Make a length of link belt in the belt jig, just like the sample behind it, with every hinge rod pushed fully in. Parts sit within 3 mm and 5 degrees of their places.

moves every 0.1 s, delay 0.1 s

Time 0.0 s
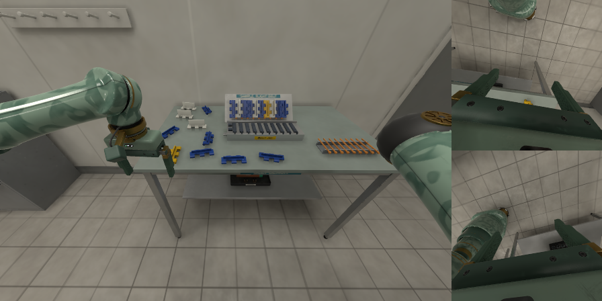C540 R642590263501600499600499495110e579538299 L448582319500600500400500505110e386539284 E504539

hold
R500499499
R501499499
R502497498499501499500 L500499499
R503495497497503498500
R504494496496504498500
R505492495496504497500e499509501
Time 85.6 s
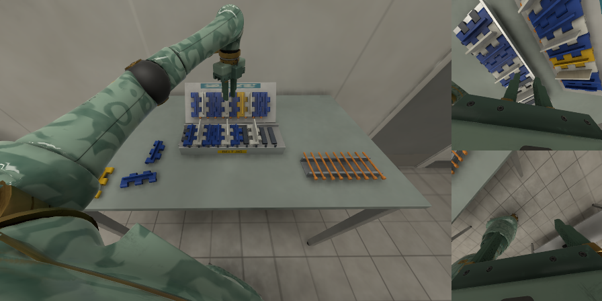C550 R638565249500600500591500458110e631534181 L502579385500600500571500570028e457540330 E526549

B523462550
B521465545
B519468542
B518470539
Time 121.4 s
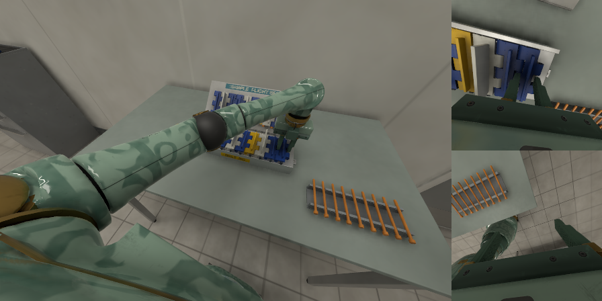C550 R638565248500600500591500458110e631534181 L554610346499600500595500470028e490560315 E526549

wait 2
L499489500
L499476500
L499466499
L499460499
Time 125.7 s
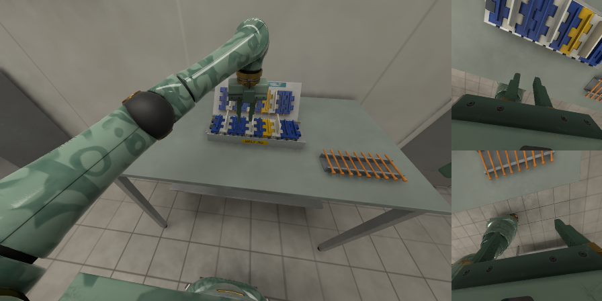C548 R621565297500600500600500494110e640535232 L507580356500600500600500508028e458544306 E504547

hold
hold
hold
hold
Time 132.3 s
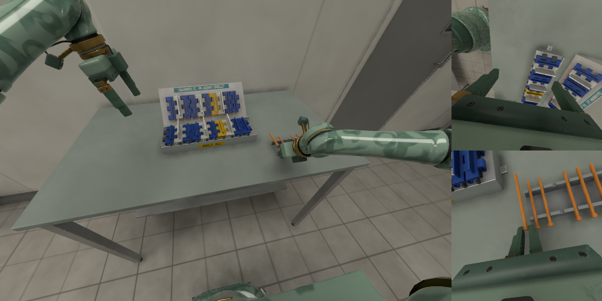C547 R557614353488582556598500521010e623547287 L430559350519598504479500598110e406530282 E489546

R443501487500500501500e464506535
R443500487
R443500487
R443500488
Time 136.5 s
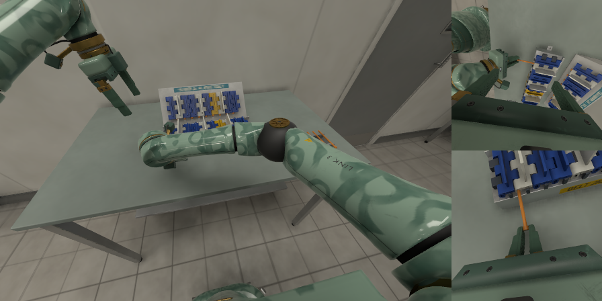C547 R452614345488582556598500520010e529556309 L430559350519598504479500598110e406530282 E489546

R499499506
R498499512
R497500516
R496500518
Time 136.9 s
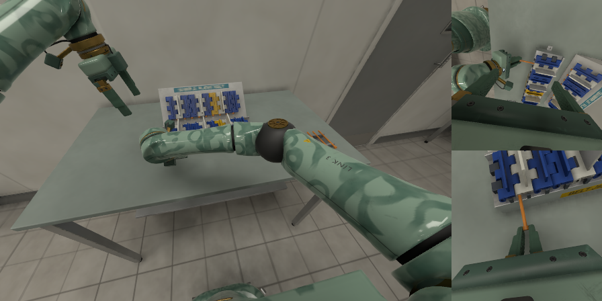C547 R451614349489582556598500520010e528556309 L430559350519598504479500598110e406530282 E489546

R496499519
R497499518
R497499518
R497499516
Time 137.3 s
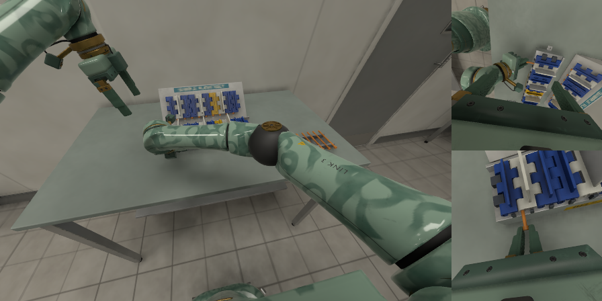C547 R450614357489582556598500520010e525557307 L430559350519598504479500598110e406530282 E489546

R498499509
R499499503
hold
hold
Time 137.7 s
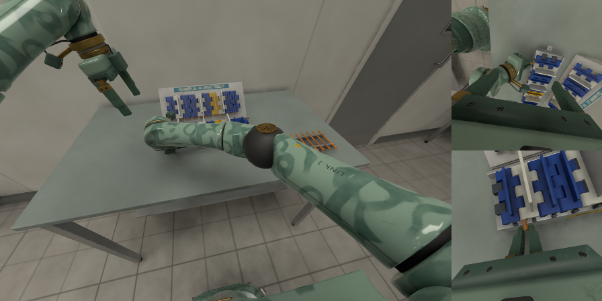C547 R449614361488582556598500520010e522557305 L430559350519598504479500598110e406530282 E489546

R501499499500500500510
R501499499500500500509
hold
hold
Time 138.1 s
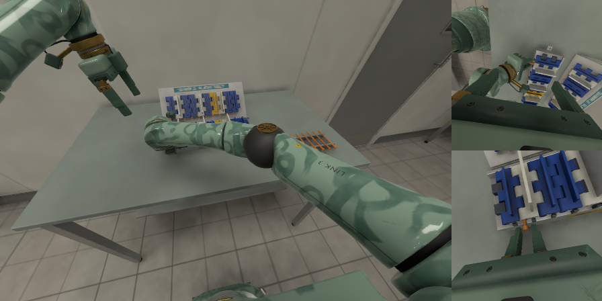C547 R449614361488582556598500520019e522557305 L430559350519598504479500598110e406530282 E489546

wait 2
R501499492e504497503
R503499486e509496505
R508499491
R512499499
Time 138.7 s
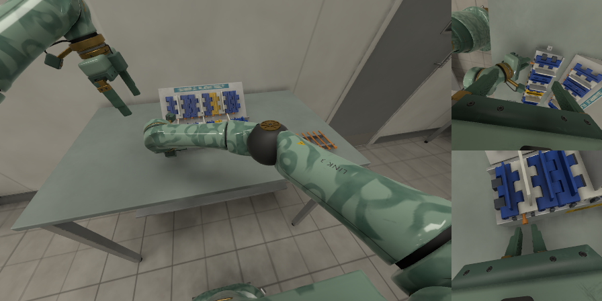C547 R450614358488582557598500520019e524556306 L430559350519598504479500598110e406530282 E489546

R508500506
R501500511
R498499512
R497499510
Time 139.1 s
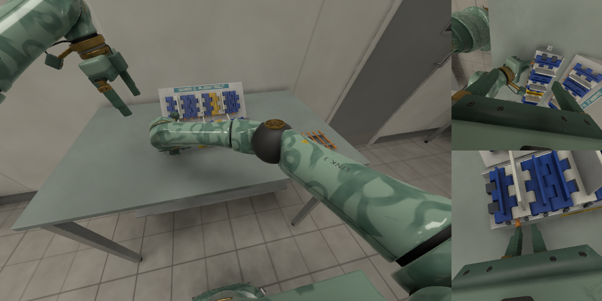C547 R452614361489582556598500520019e526556308 L430559350519598504479500598110e406530282 E489546

R499499506
R500499503
hold
hold
hold
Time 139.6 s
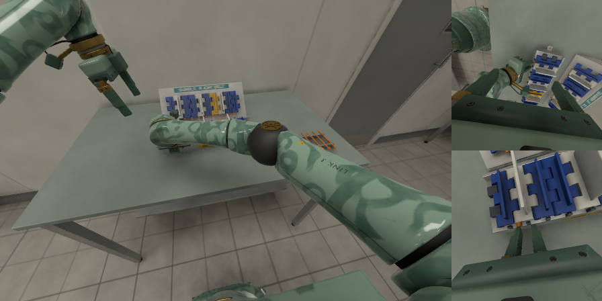C547 R451614363488582556598500520019e524556307 L430559351519598505479500598110e406530282 E489546

R501499503
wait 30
R503497493
R508494483
R520494478
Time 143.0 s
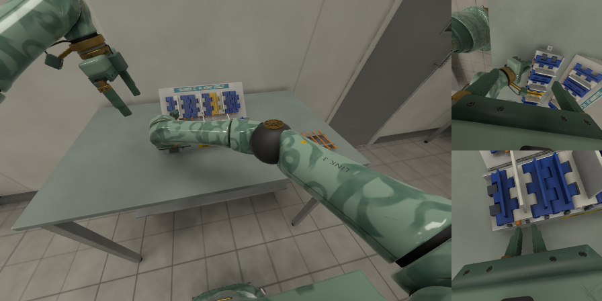C547 R452614362488582556598500520019e526556307 L430559350519598504479500598110e406530282 E489546

R535493479e542493517
R547495486e550492517
R555498494e555493514
R557499499
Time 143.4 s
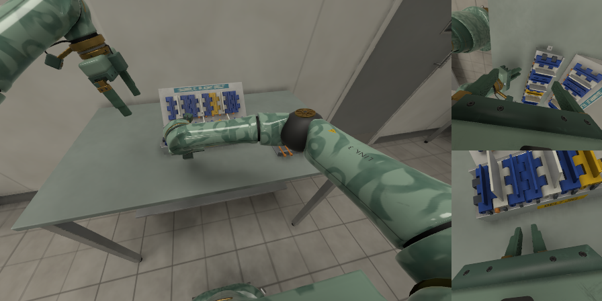C547 R465611354488581557598500520019e543554314 L430559350520598504479500598110e406530282 E489546

R557498499
R557498499
R557499499
R557499499499500499500
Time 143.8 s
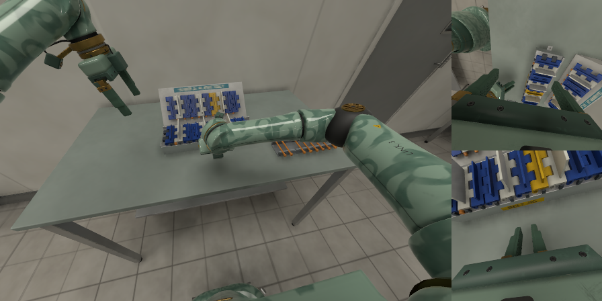C547 R493610354488582557598500520019e567552317 L430559350519598504479500598110e406530282 E489546

R558498499e554493486
R557498499e553493482
R557498499e551494478
R558499498
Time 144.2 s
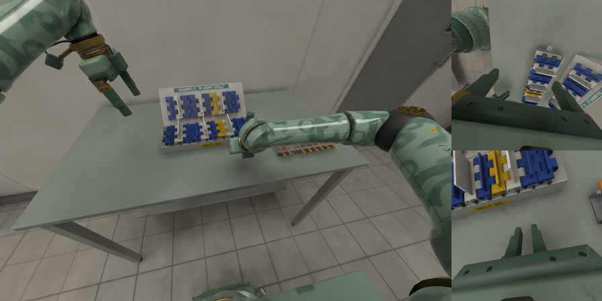C547 R518610354488582556598500521019e591550311 L430559351520598504479500598110e406530282 E489546

R557498499
R557498499
R556498499
R555498499
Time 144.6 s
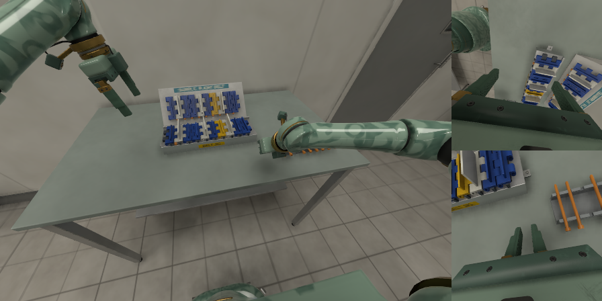C547 R543609353488582556598500521019e612549298 L430559350519598504479500598110e406530282 E489546

R550499499
R537506499500500499500
R521512500
R509509500
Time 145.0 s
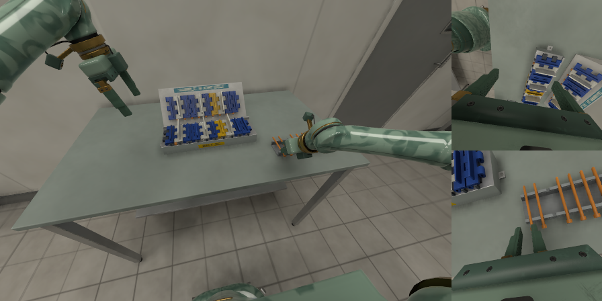C547 R561611354489582556598500521019e625547284 L430559351519598504479500598110e405530282 E489546

hold
R500499499500500500500
hold
R500500500
R500506501
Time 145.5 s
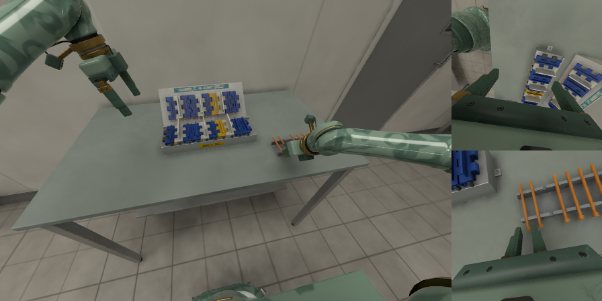C547 R563612353489582555598499521019e626548283 L430559351519598504479500598110e406530282 E489546

R501511502
R501513502
R500513500500500501500
R500513499
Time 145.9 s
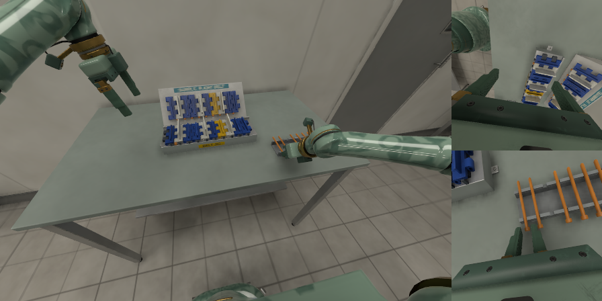C547 R563617354489582555598499521019e625549284 L430559350519598504479500598110e406530282 E489546

R500511499e498501503
R500506500
hold
hold
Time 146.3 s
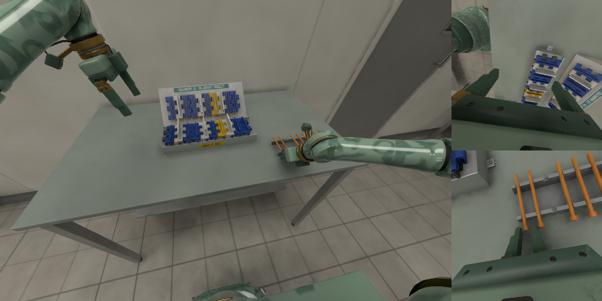C547 R563621354488582555598500521019e625550285 L430559350519598504479500598110e406530282 E489546

R500499499
R500499499500500500481
hold
hold
hold
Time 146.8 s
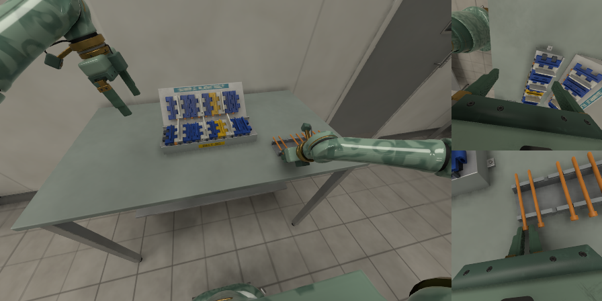C547 R563621354488582555598500521010e625550284 L430559350519598504479500598110e406530282 E489546

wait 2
R500490500
R497481499
R481482496
R464487493
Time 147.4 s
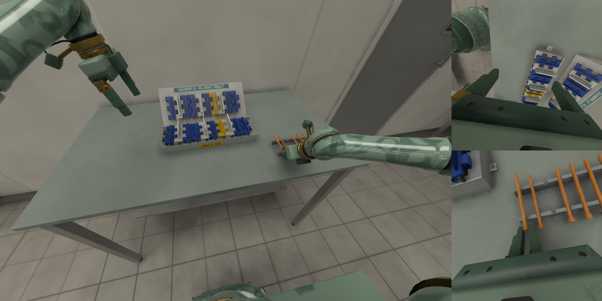C547 R563617354488582555598500521010e625548284 L430559350519598504479500598110e406530282 E489546

R451493491
R445498489e468506534
R442500488e462505536
R443500488e458506534
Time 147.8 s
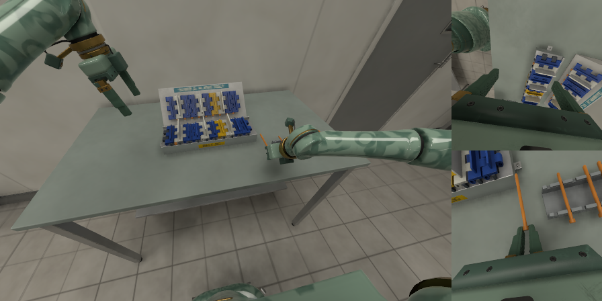C547 R543614350488582555598500521010e615550295 L430559350519598504479500598110e406530282 E489546

R442500488e453507532
R443499488e450506528
R442499488e447506524
R443500488e446506520
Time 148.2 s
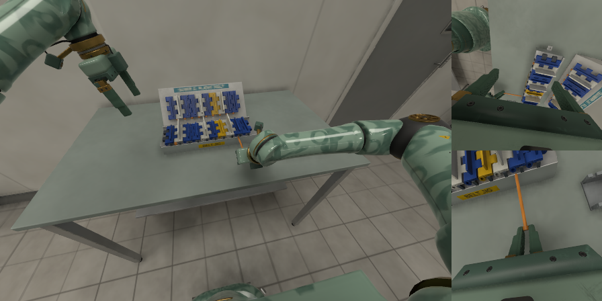C547 R521614346488582556598500521010e594553309 L430559350519598504479500598110e406530281 E489546

R444500488e445505515
R443500488e443504511
R443499488e443504506
R444499488e444504501
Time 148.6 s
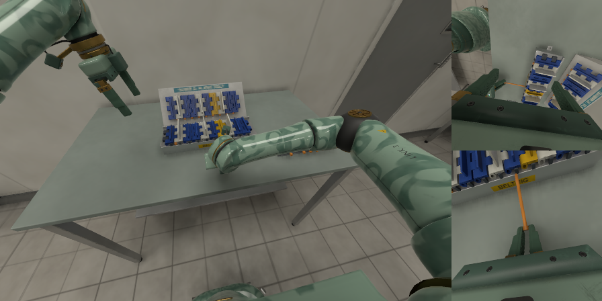C547 R493614340489582556598500520010e569555316 L430559350519598504479500598110e406530281 E489546

R450499489e451503497
R458500490e459503494
R468500493e470503494
R477499495e478502495
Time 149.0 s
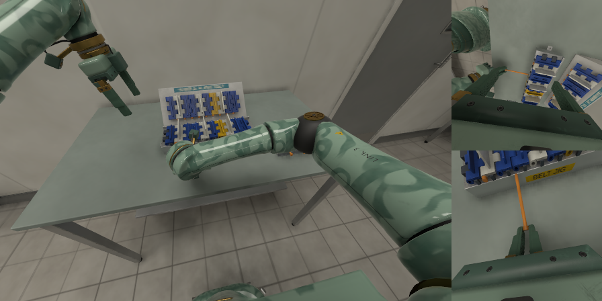C547 R471614335489582556598499520010e547557315 L430559350519598504479500598110e406530282 E489546

R488499497e489501497
Re497500499
hold
R501500500
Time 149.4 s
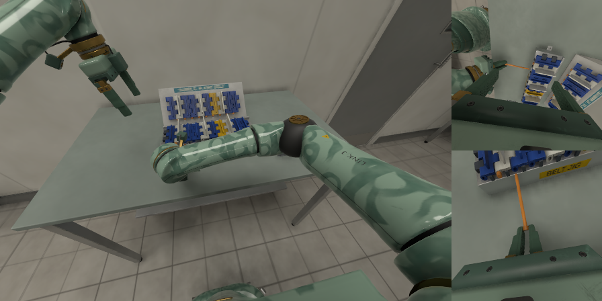C547 R464614334488582556598500521010e541557313 L430559350519598504479500598110e406530282 E489546

hold
hold
R500500503
R499500507501500500500
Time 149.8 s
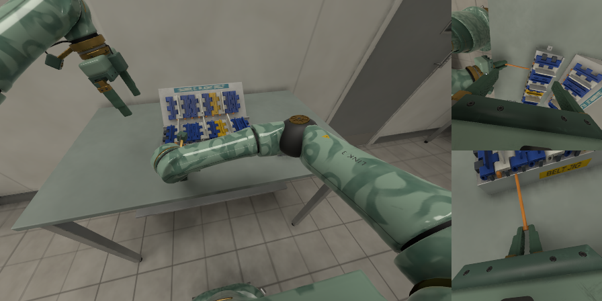C547 R464614334488582556598500521010e541557313 L430559350519598504479500598110e406530282 E489546

R498500508
R498500507
R499499508
R498499510
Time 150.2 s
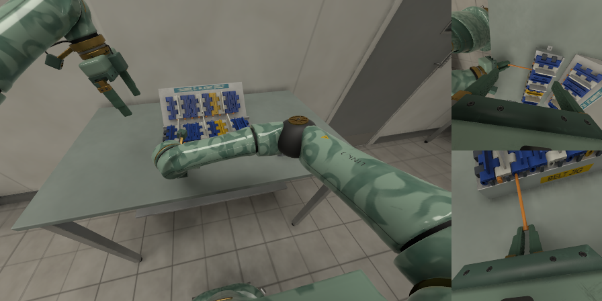C547 R463615338488582557598500521010e541558313 L430559350519598504479500598110e406530282 E489546

R497500514
R497500516
R497499517
R497499516
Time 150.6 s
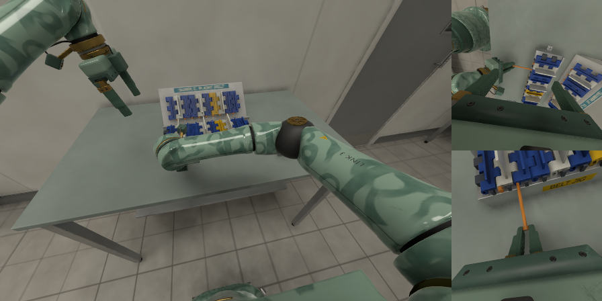C547 R462615344488582556598499521010e540558313 L430559350519598504479500598110e406530282 E489546

R498499509
R500499502
hold
hold
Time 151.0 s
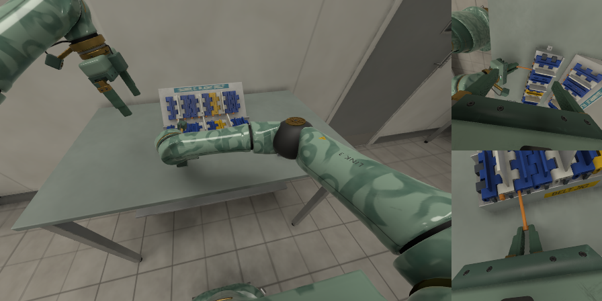C547 R461615348488582556598500521010e539558312 L430559350519598504479500598110e406530282 E489546

R499499506
R498499513
R497499516
R496499517
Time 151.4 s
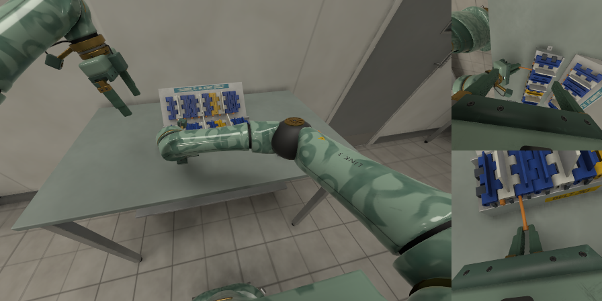C547 R461615352488582556598500521010e538558312 L430559350519598504479500598110e406530282 E489546

R496499518
R496499518
R497499518
R497499516
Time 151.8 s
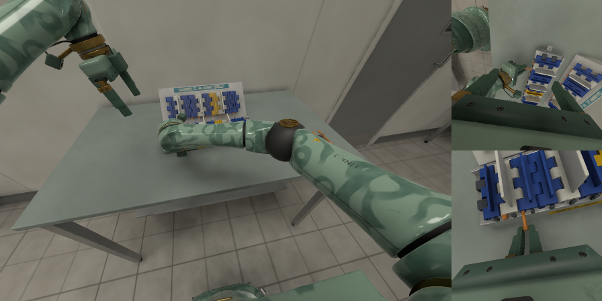C547 R459615360488582556598500521010e535558311 L430559350519598504479500598110e406530282 E489546

R498499509
hold
hold
R501499500
R500499500500500500510
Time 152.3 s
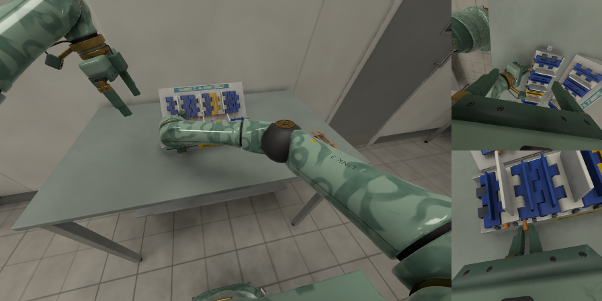C547 R458615363488582556598500521010e532558310 L430559350519598504479500598110e406530282 E489546

R500499500500500500509
hold
hold
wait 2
R502499492e505497503
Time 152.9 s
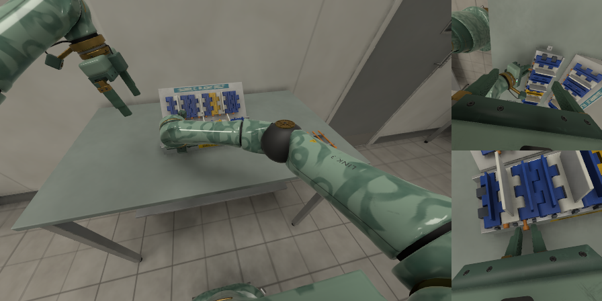C547 R458615363488582556598500521019e532558310 L430559350519598504479500598110e406530282 E489546

R505498485e510496505
R509498489
R512499499
R508500506
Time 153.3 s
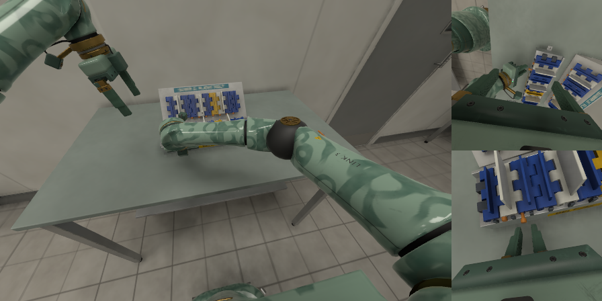C547 R460614359488582556598500521019e536557312 L430559350519598504479500598110e406530282 E489546

R501500510
R497500510
R498499509
R499499506
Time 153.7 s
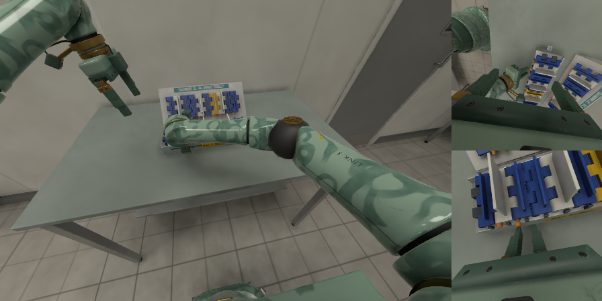C547 R461614363488582556598500521019e536557312 L430559350519598504479500598110e406530282 E489546

R500499502
hold
hold
R503497490
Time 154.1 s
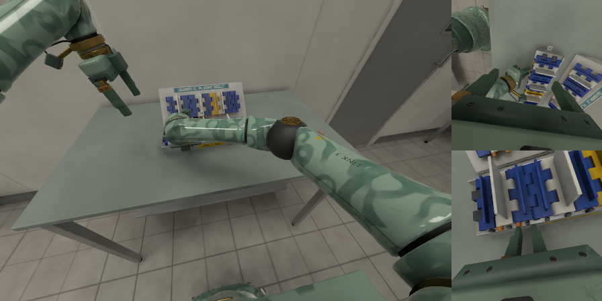C547 R461614365488582556598500521019e535557312 L430559350519598504479500598110e406530282 E489546

R509494479
R524493477
R541493481e546493511
R554496489e555492509
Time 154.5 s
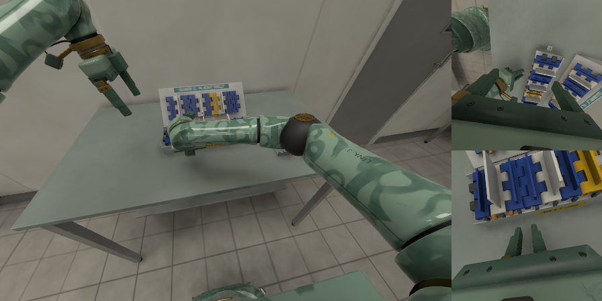C547 R469612357488582556598500521019e543557314 L430559350520598504479500598110e406530282 E489546

R560498496
R563498498
R561498499
R562498499
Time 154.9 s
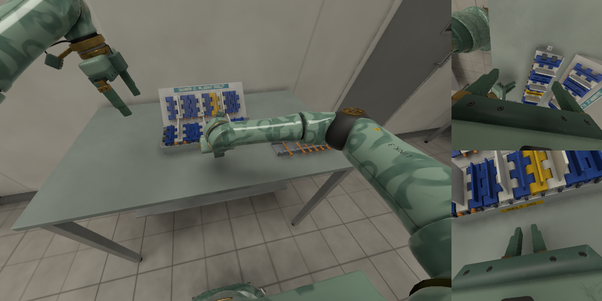C547 R494610355488582557598500521019e568554316 L430559350520598504479500598110e406530282 E489546

R562498499e556493484
R562498499e554492480
R562498499
R562498499
